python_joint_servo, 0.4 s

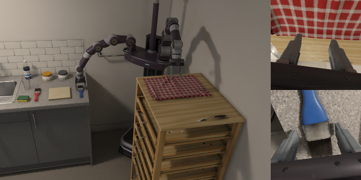R joints 41 84 15 47 0 33 94, 432 -511 23, 1 -1 -100, 71 -71 1, 76. L joints 35 16 9 88 0 42 1, 468 477 501, 34 24 -91, -59 81 0, 56. Torso joints 982. Camera 1979 1026 1334, -74 -43 -52, -53 85 5
right.servo_j([0.715, 1.464, 0.265, 0.825, 0.004, 0.577, 1.640])
right.gripper.move(0.076)
left.servo_j([0.618, 0.279, 0.153, 1.537, -0.002, 0.741, 0.015])
left.gripper.move(0.056)
torso.move(0.982)

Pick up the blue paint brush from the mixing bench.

right.servo_j([0.716, 1.478, 0.259, 0.814, 0.004, 0.579, 1.639])
